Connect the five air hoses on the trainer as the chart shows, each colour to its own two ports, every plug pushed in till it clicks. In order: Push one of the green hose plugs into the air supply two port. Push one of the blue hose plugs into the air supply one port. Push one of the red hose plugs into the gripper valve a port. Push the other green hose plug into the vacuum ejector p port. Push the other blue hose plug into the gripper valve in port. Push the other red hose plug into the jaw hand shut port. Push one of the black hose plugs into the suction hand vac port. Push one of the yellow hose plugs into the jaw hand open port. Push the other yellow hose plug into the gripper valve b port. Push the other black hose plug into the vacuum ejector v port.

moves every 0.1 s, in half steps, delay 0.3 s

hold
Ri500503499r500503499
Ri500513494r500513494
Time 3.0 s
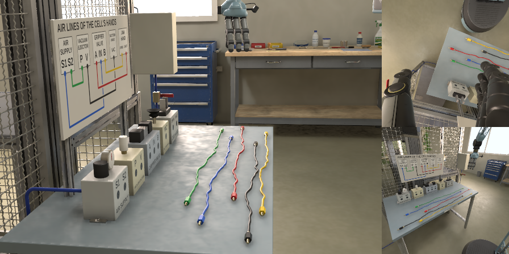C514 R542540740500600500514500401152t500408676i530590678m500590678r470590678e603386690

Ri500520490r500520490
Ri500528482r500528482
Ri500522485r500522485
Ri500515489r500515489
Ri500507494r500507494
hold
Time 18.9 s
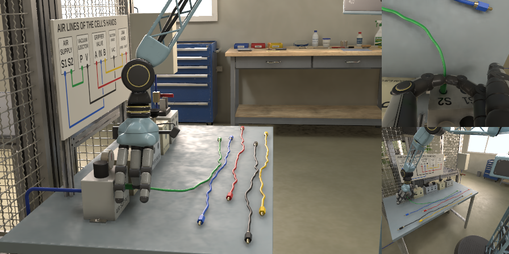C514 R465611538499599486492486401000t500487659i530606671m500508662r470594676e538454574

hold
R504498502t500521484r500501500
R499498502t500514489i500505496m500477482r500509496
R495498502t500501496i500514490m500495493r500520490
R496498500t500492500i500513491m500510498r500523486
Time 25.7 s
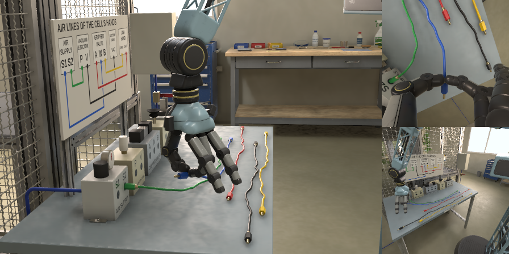C514 R496597520503600502565500424000t500486658i530612667m500509660r470612667e551434555

R467520504503566499500i500499500m500483490r500498501
R466526506504564497500
R459536507502554496500t500511493i500498501m500482488r500498501e493566492
R452544508501540498500e488574501
R451544510500522500500t500512492i500496502m500480487r500498502
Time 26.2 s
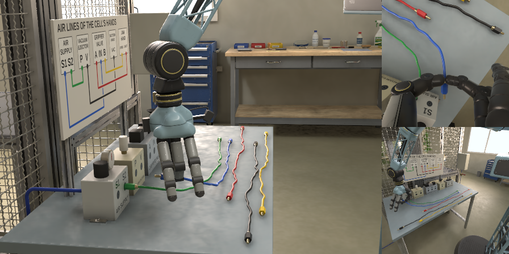C514 R487601521506600502511502401000t500487658i530610668m500509661r470609668e551443552

R455538510
R463526509t500513492i500498502m500479486r500497502
R472516507
R483506503t500514491i500498501m500478485
Rm500477484r500498501
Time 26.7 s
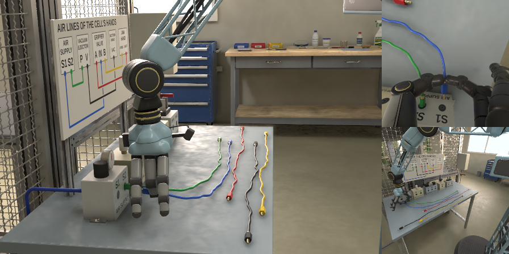C514 R476610523508600502492502400000t500487658i530606670m500509661r470607670e547461555

hold
Rt500515490i500498501m500476483r500498501
hold
Rt500516490i500497502m500475482r500498501
Rt500517489m500474481r500498501
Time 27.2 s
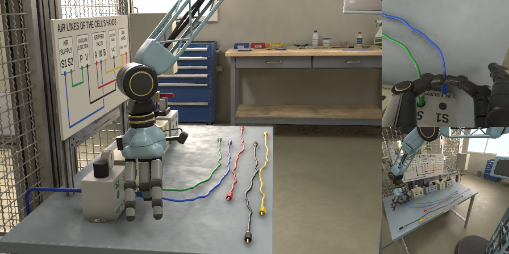C514 R474611523507600501492502400000t500487658i530603672m500509661r470603672e547463556

hold
R497500501t500517488i500498501m500472479r500497501
R487508505500502500500
R477514507t500518487i500497501m500471478r500497501
R473514509
R472504507t500519487i500498501m500470477r500498501
R478500505
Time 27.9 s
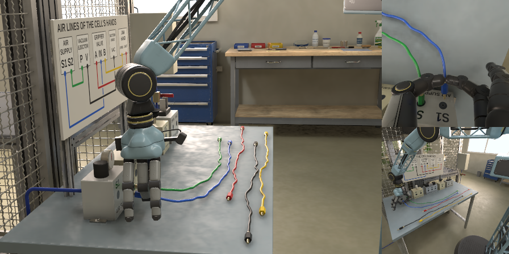C514 R472613524508600501491502400000t500487658i530600674m500509661r470599674e546466557

R481498502t500520486i500498501m500469476r500498502
R486500502
R486500502
R490498502500500504500i500498501m500468475r500498501
R492492498499500506500
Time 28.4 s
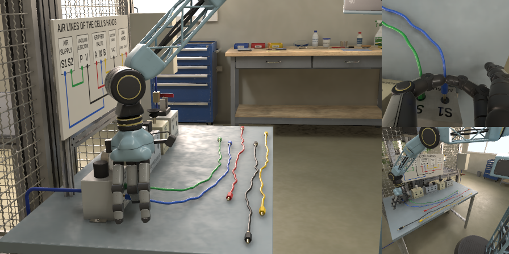C514 R466613525508600501492502400000t500487658i530597675m500509661r470597675e545472559

R489484495500500509500
R489482495500500509500
R489482495500500509500
R489484495t500521485m500468474r500499500
hold
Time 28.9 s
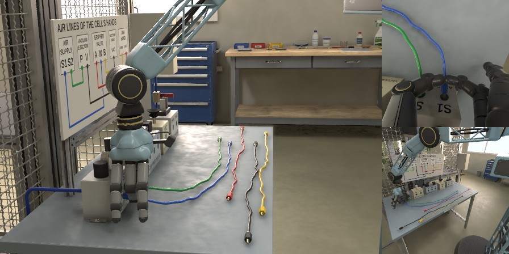C514 R465613524503600502492502400000t500487659i530595676m500509662r470595676e546470558

hold
hold
hold
hold
R489492499
R484490501
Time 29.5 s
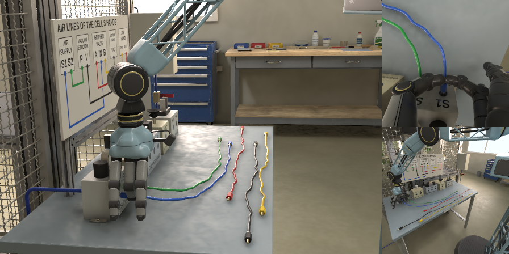C514 R464611524501600502491502400000t500487659i530595676m500509662r470594676e546468557

R479490501
R477490502
R474490503
R473490505
hold
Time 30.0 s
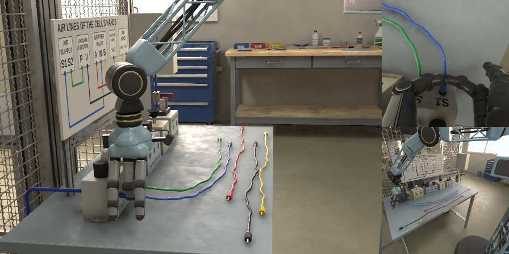C514 R464611523502600502491502400000t500487659i530595676m500509662r470594676e546470558

hold
hold
hold
hold
R490494502
R499498502
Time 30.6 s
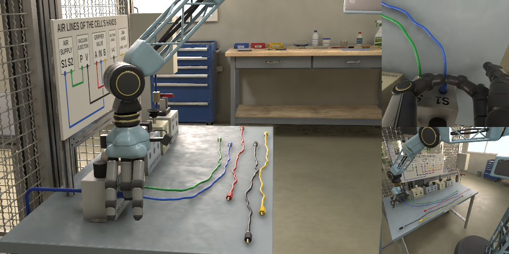C514 R463611524502600502491502400000t500487659i530595676m500509662r470594676e545471558

R502500501
R503498499
R502498501
R503498499
hold
hold
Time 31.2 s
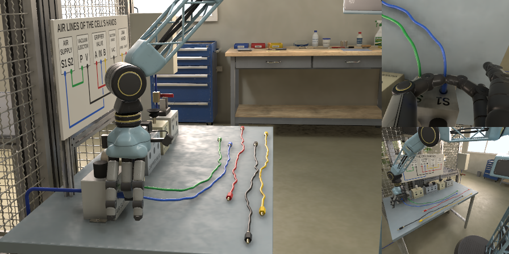C514 R463611524501600501491502400000t500487659i530595676m500509662r470594676e545469558

R498498499t500519486i500502499m500471477r500503499
R494498499t500509492i500514493m500485487r500515492
Rt500496498i500522487m500503496r500522487
R496498500t500491500i500520488m500510498r500524484
R497496501t500490500i500516489m500512499r500518487
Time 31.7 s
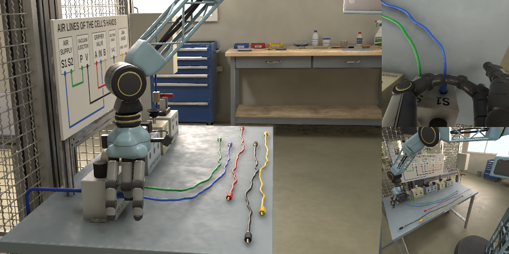C514 R463611524501600502491502400000t500487659i530598675m500509662r470598675e545470558

R502494501t500492500i500511491m500510501
R512480499t500497499m500504501r500505496
R523464498500496500500m500500501
R544452506500482500500t500501500i500504496
R565450518500466500500
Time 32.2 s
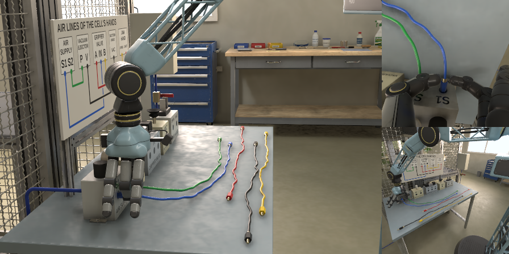C514 R463610524501600501491501400020t500477658i530622660m500520660r470624657e546467557

R585456532500448500500e515378501
R597466542498436499500i500503497
R603476545499430497500
R600484546499428497500
R600498546499428497500i500503497
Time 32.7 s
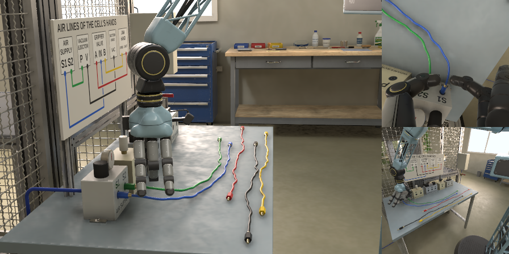C514 R480599529499600500525501403018t500478658i530621660m500519660r470625657e548440558

R600510546499428497500
R601526544499428497500
R599540543499430497500i500503497
R592550540500438496500
R578548536502446496500i500503497
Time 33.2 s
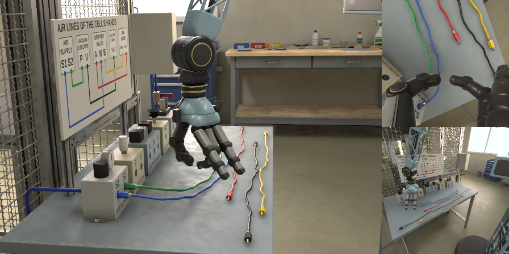C514 R505599541500600499578499438018t500478658i530620662m500519660r470625657e547425567

R557536525501460498500i500506495
R537522516500474500500
R516508508i500507493
Ri500503497
Ri500502498
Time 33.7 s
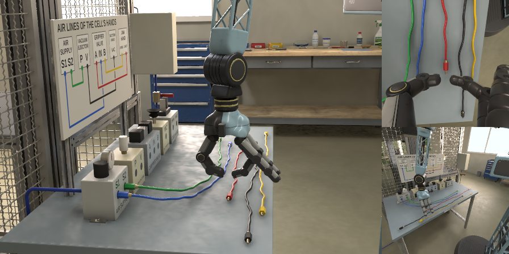C514 R523609548502600500597498476018t500478658i530622660m500519660r470625657e545428569

R500500500501500498500i500504496
R500500500
Ri500504496
Ri500503497
hold
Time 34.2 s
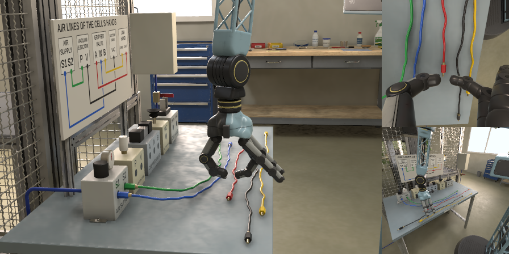C514 R524610549503600500597498478018t500478658i530622659m500519660r470625657e545428569

R499502502
R501510507i500503497
R501522516
R504536524
R503544526
R503544521i500503497
R501538512
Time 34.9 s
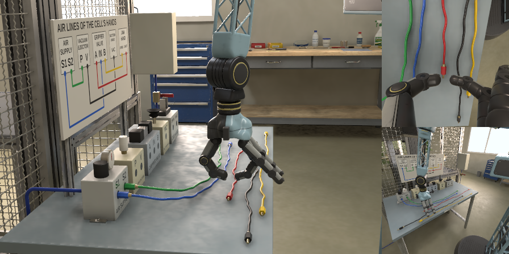C514 R524613551503600500597497478018t500478658i530621660m500519660r470625657e543432570

R500528504
R499520502i500503497
R500510500
R500504500i500503497
Ri500503497
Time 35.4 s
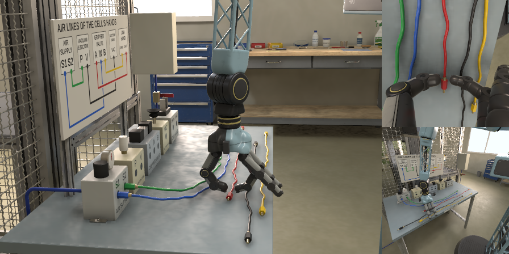C514 R524622554503600500597497478018t500478658i530619662m500519660r470625657e541440570

Ri500506494
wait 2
Rt500504500m500496500
Rt500505500m500495500
Rt500505500m500495500
Rt500504500m500495500
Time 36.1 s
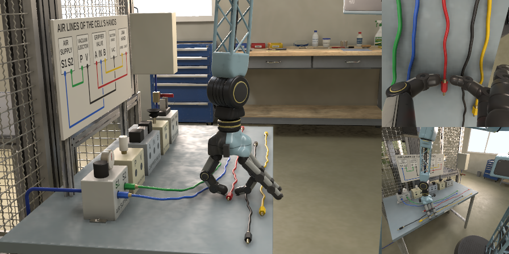C514 R524623554503600500597497478017t500479658i530619662m500519660r470625657e541440570

Rt500504500m500495500
Rt500504500m500495500
Rt500504500m500495500
Rt500500499m500499499
Rt500503498i500505496m500494497r500498501
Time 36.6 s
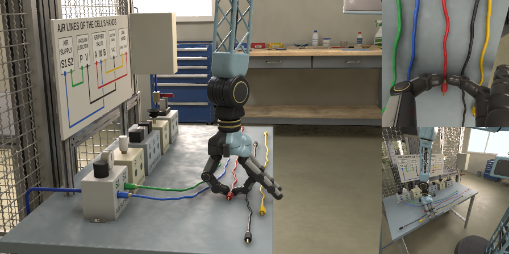C514 R524623554503600500597497478003t500485658i530619662m500511660r470625657e541440570

Ri500504497r500497502
R500490500i500502498m500494497r500496503
R500470500t500504498m500494497r500496504
R500446500i500499501m500493496
R502426501t500505497i500496503m500492496r500495504e515428510
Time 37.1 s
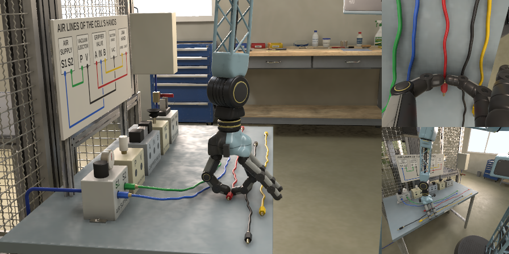C514 R524623554503600500597497478001t500486658i530621660m500510660r470622659e541440570

R495416506498510499500i500495504m500492495r500498501e515422519
R481412513499528497500t500505497i500497502m500491495e511424532
R466426524501548494500t500506497i500497502m500490495r500497502
R459450529502560492500i500496503m500489494r500496503
R456474532500568491500t500507496r500495504
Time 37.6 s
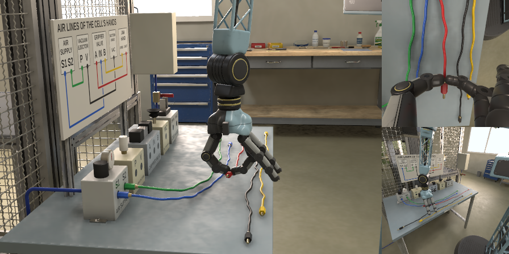C514 R523605555502600499595497469000t500486658i530617663m500509660r470617663e544423574

R451486532499570493500t500508496i500497502m500488493
R452492535499570493500
R454498536496570494500t500509495i500498501m500486492r500498501
R455506534496570494500
R452512535496570494500t500510494i500498501m500484490r500498501
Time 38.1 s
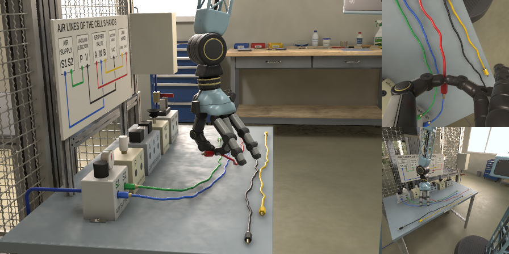C514 R511597563507600496562492422000t500486658i530612667m500509660r470613666e542419585

R452518544495568496500
R453522562495564497500i500498502m500483489r500498502e478528560
R456524586495550497500t500511493i500498502m500482489r500497502e479524572
R464522602496528498500
R474522605497512501500t500512493i500498501m500481488
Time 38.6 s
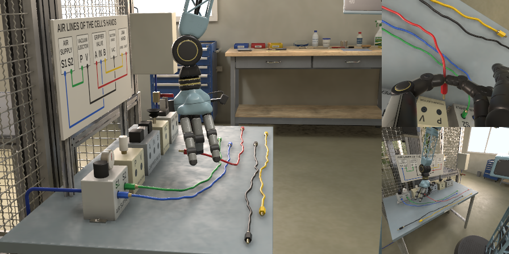C514 R500600573507599488506488401000t500486658i530610668m500509661r470610668e536425597

R476522600t500513492m500480487r500498501
R473524583i500498501m500480486
R466532557
R463532531t500514491i500497501m500478485r500498501
R466522515
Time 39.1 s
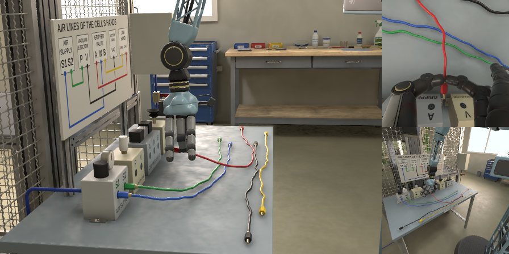C514 R492606598506599485492486401000t500487658i530607670m500509661r470607670e532431617

R475510506t500515491i500497501m500477484r500497502
hold
Rt500516490i500498501m500475483r500498501
Rt500516489i500498501m500474482r500498501
hold
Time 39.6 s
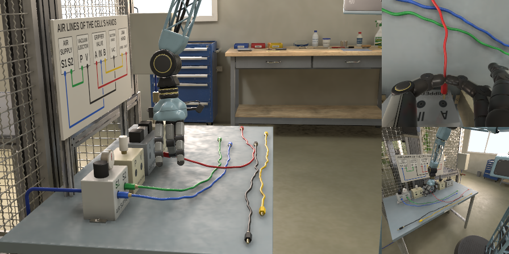C514 R485611602506599485492486401000t500487658i530603671m500509661r470604672e530438619

Rt500517488i500498502m500473480r500498501
hold
Rt500518488i500498502m500472479r500497501
hold
R493504501t500519487i500497501m500471478r500498501
R480510504m500470477r500498501
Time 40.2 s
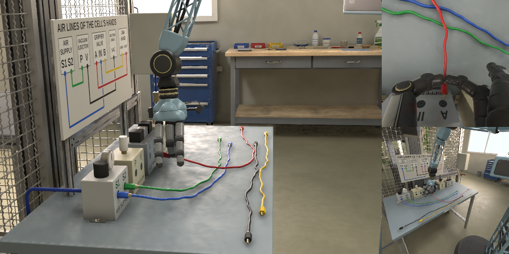C514 R485611602506599485492486401000t500487659i530601674m500509661r470600673e530438619

R473512505
R475508506t500520486i500498501m500469476r500498501
R480502504m500468475r500498501
R486500502
R488496501t500521485i500498501r500498501
R493496501501502503500
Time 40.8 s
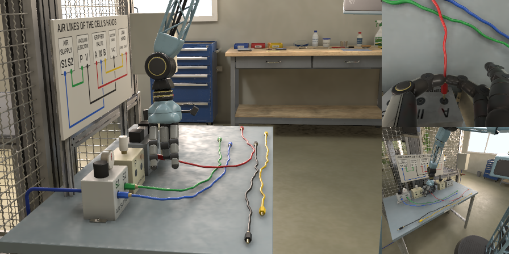C514 R480613603506599485492486401000t500487659i530597675m500509661r470598675e529442619

R492490498501502507500
R490484497502502510500
R490482497502502510500
R490486497500500509500
Rm500467473r500499501
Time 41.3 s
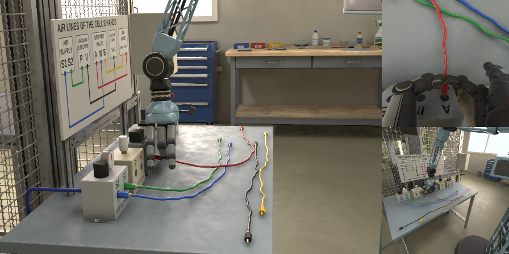C514 R478613603504599486492486401000t500487659i530595676m500509662r470596676e530441619

hold
hold
R493492501
hold
hold
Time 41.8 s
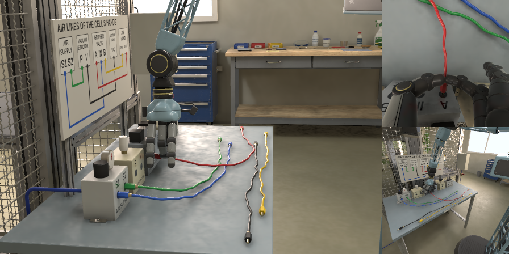C514 R478611602500599486492486401000t500487659i530595676m500509662r470595676e530439619

hold
R490494502
R484492501
R479492503
R476490504
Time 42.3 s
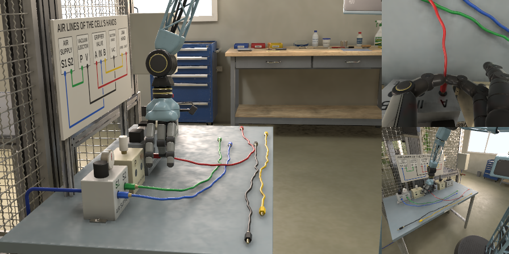C514 R477611602500599486492486401000t500487659i530595676m500509662r470595676e530439619

R475490506
R472490507
hold
hold
hold
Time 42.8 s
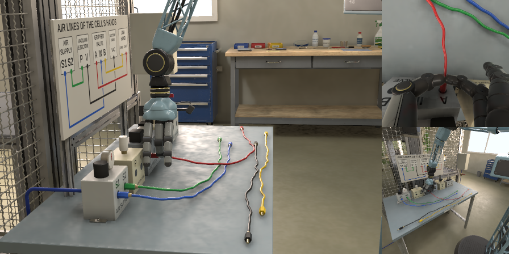C514 R476611602501599486492486401000t500487659i530595676m500509662r470595676e530440619

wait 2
R490496502
R499500502
R502500501
R504500500
hold
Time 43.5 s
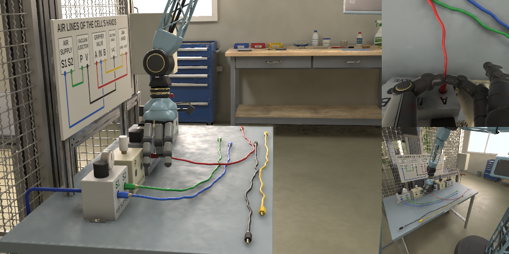C514 R476611602500599486492486401000t500487660i530595676m500509662r470595676e530440619

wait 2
R497498501t500520485i500502499m500470476r500503499
R495498502t500509492i500514493m500485487r500514492e501500489
Rt500496497i500521487m500503496r500522487e500500491
R497498501t500491499i500525483m500511498r500519488
Rt500491499i500516489m500512499r500516489
